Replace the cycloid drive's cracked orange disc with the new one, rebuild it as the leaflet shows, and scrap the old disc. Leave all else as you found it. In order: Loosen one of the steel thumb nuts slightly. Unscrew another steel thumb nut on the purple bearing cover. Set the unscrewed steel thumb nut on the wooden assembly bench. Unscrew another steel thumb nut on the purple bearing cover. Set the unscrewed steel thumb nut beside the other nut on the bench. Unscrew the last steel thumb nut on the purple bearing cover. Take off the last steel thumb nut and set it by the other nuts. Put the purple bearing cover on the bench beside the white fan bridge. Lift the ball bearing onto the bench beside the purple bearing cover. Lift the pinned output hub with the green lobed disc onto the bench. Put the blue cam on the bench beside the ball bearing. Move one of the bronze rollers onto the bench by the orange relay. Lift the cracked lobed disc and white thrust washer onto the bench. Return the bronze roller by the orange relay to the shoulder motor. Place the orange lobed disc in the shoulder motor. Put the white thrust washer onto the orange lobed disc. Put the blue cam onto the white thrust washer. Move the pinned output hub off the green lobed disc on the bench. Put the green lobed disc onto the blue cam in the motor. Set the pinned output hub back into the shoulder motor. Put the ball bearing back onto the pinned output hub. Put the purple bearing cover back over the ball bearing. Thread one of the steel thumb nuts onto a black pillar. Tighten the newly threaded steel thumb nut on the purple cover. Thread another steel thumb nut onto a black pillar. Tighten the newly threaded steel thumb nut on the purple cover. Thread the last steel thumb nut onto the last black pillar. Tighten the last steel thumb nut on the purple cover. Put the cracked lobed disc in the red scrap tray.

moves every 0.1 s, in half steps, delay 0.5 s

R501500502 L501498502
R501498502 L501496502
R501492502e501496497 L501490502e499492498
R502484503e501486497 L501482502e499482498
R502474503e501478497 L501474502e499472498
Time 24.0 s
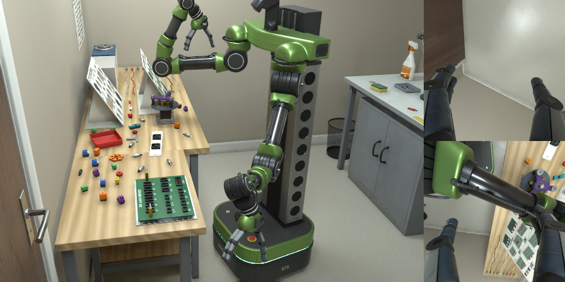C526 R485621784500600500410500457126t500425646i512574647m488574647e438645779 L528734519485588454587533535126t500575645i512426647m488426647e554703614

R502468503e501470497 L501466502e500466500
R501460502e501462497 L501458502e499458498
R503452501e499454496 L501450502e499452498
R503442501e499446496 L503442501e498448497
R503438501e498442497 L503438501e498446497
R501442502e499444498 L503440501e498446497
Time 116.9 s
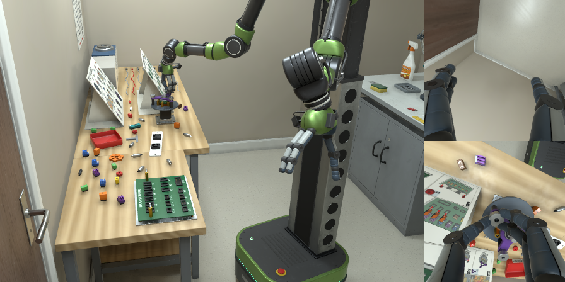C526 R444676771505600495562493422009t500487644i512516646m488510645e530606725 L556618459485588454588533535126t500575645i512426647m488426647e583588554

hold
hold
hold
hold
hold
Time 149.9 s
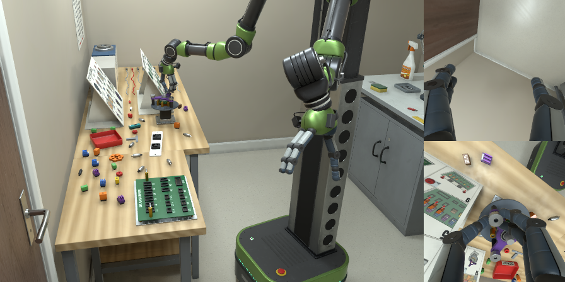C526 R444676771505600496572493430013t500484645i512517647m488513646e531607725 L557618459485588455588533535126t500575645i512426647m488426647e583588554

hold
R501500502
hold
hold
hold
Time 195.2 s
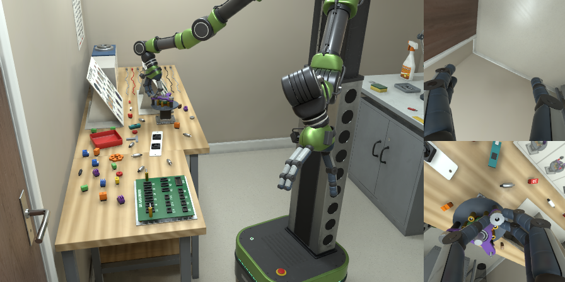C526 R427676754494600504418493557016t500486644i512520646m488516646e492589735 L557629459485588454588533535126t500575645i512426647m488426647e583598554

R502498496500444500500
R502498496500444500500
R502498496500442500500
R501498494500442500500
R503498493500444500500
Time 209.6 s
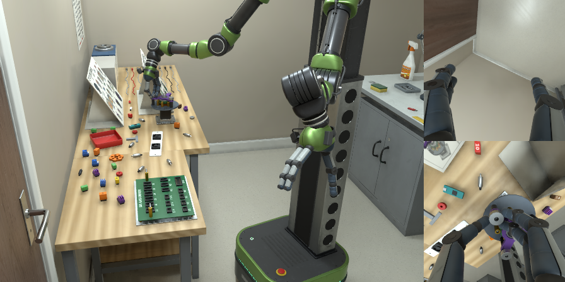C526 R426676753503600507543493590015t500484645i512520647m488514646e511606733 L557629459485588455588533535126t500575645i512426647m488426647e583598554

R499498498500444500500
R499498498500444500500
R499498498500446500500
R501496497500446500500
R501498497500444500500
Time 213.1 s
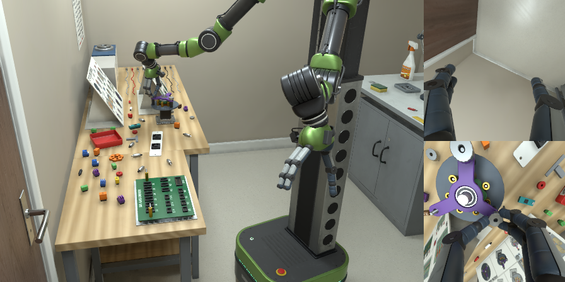C526 R425676755496600494444493417012t500485645i512516646m488512646e501600725 L556629459485588454588533535126t500575645i512426647m488426647e583599554

R502500496500444500500
R502500496501446502500
R503500498501446502500
R503500498501446502500
R505502497500444500500
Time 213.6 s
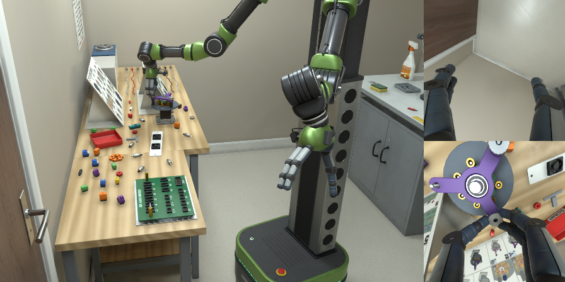C526 R425676755499600493484493402012t500484645i512516646m488512646e507605723 L556629459485588454588533535126t500575645i512426647m488426647e583599554

R503500498498444501500
R505500497498444501500
R505500497499446503500
R502500496501446502500
R502500496501448502500t500511496m500495499
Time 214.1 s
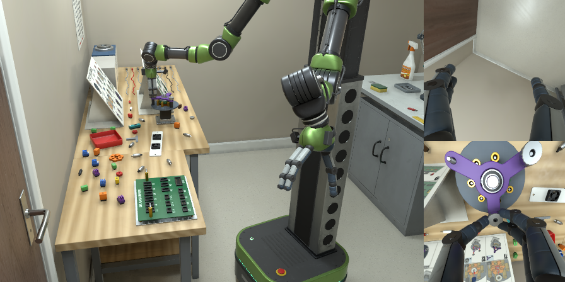C526 R425676755502600493526493404012t500484645i512515646m488511646e512609723 L557629459485588454588533535126t500575645i512426647m488426647e583599554

R503500498498452501500
R503500498498462501500
R503500498498474501500
R503500498500484500500
hold
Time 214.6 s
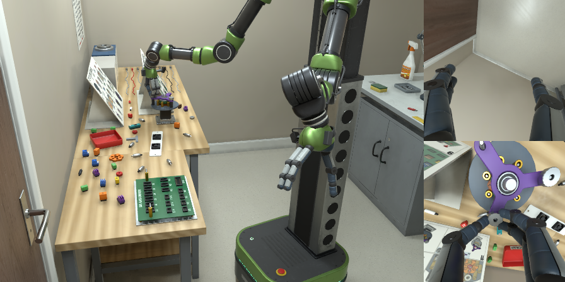C526 R425676754505600495563493423012t500484645i512516646m488511646e517612723 L556629459485588454588533535126t500575645i512426647m488426647e583598554

hold
hold
Rt500508497i500496499m500496499
Rt500503499i500498500m500499500
Rt500499500i500501500m500501500
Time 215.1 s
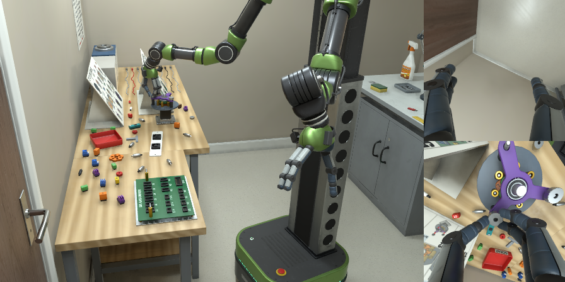C526 R425676754506600496582493443012t500484645i512516646m488511646e519613723 L557629459485588455588533535126t500575645i512426647m488426647e583598554

Rt500498500i500502500m500502500
Rt500497500i500503500m500504500
Rt500496500i500504500m500505500
Rt500491500i500507500m500512500
Rm500510500
Rt500496500
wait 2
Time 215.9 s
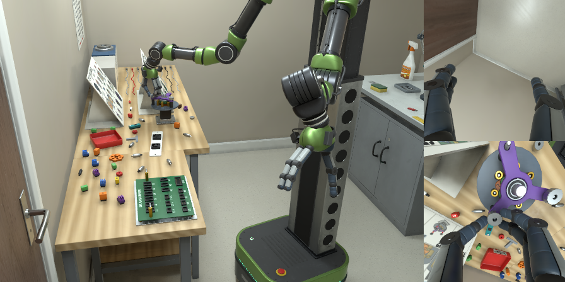C526 R425676754506600496582493444019t500481645i512519647m488514647e519613723 L557629459485588455588533535126t500575645i512426647m488426647e583598554

hold
R501498502498508501500
R502496503498518501500
R504496502500532500500
R504498502500546500500
R502498503500562500500
R502498503500574500500
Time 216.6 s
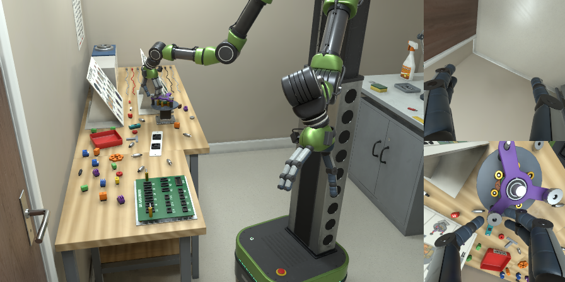C526 R425676754506600496582493444034t500474645i512525647m488525647e519613723 L557629459485588455588533535126t500575645i512426647m488426647e583598554

R502498503502584499500
R502498503502590499500
R504500502502594499500
R504498502500594500500
R504498502500594500500
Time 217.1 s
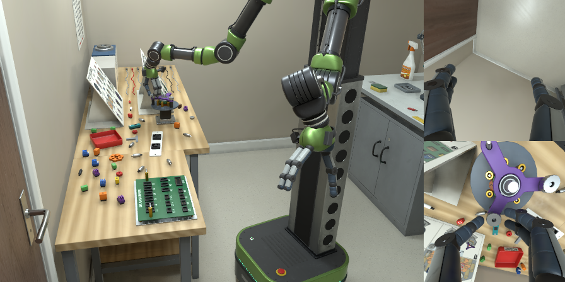C526 R425676754504600494564493424034t500474645i512525647m488525647e518612723 L557629459485588455588533535126t500575645i512426647m488426647e583598554

R504498502500594500500
R504498499502594499500
R504498499502594499500
R504498499500594500500
R504498499500594500500
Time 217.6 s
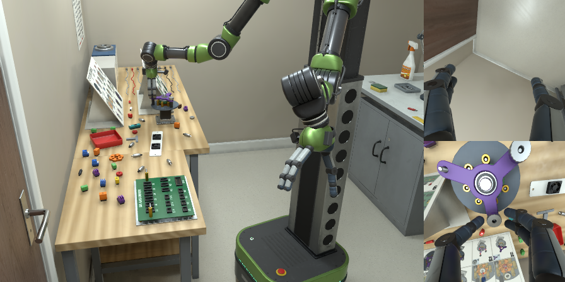C526 R425676754500600493501493400034t500474645i512525647m488525647e510607723 L557629459485588455588533535126t500575645i512426647m488426647e583598554

R504498499499594498500
R506498498499594498500
R506498498497594499500
R504498499498594501500
R504498499500594500500
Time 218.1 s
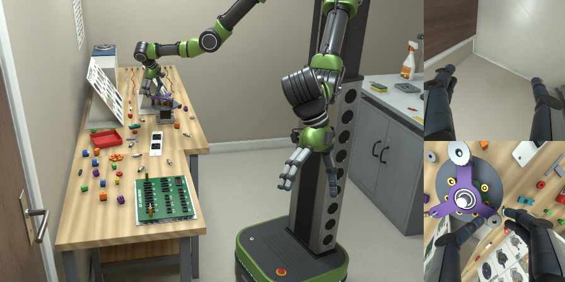C526 R426676754495600495434493425034t500474645i512525647m488525647e499599725 L557629459485588455588533535126t500575645i512426647m488426647e583598554

R504498499500594500500
R503498498500594500500
R503498501498594501500
R503498501498594501500
R502498499498594501500
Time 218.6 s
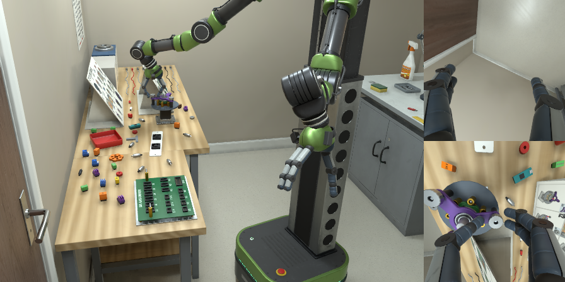C526 R426676754493600499401493489034t500474645i512525647m488525647e492590731 L557629459485588455588533535126t500575645i512426647m488426647e583599554

R502498499498594501500
R501498497498594501500
R501498497500594500500
R500498500500596500500
R500498500500594500500
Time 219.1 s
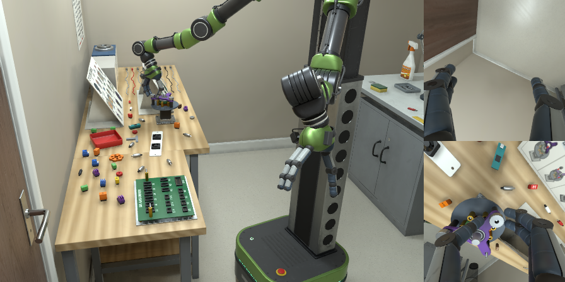C526 R426676753494600505419493558034t500474645i512525647m488525647e492590735 L557629459485588455588533535126t500575645i512426647m488426647e583599554

R500498500498594501500
R500500500498594501500
R501500502498594501500
R501498502501594502500
R500498500501594502500
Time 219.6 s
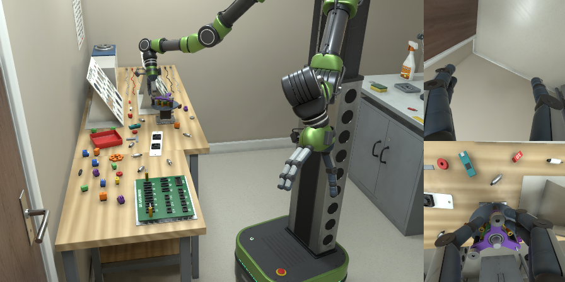C526 R426676753499600507479492598034t500474645i512525647m488525647e501598735 L557629459485588455588533535126t500575645i512426647m488426647e583598554

R500498500501594502500
R500500500501594502500
R501500502501590502500
R501500502500586500500
R499498503498574501500
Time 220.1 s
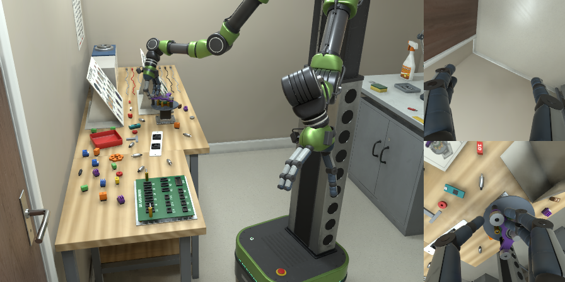C526 R425676753504600506550493586034t500474645i512525647m488525647e511606732 L557629459485588455588533535126t500575645i512426647m488426647e583598554

R499498503501562502500
R501498502501546502500
R501498502501532502500
hold
R501500502500506500500
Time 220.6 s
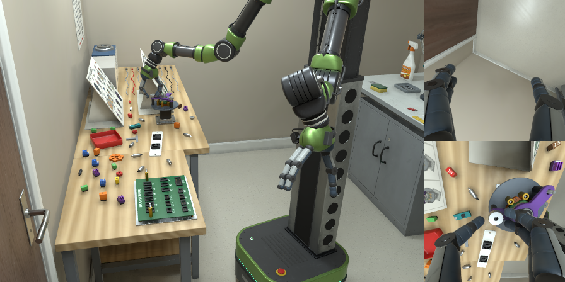C526 R425676753507600502594492532034t500474645i512525647m488525647e519612728 L557629459485588455588533535126t500575645i512426647m488426647e583598554

hold
hold
hold
Rt500504500i500495500m500495500
hold
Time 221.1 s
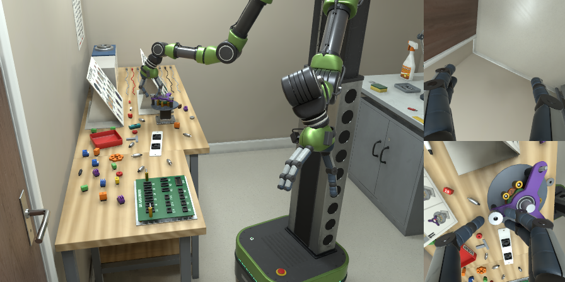C526 R425676753507600500600493498034t500474645i512525647m488525647e520613725 L557629459485588455588533535126t500575645i512426647m488426647e583598554

Rt500504500i500495500m500495500
Rt500504500i500495500m500495500
Rt500504500i500499500m500495500
Rt500504500m500495500
Rt500504500m500495500
Rt500504500m500495500
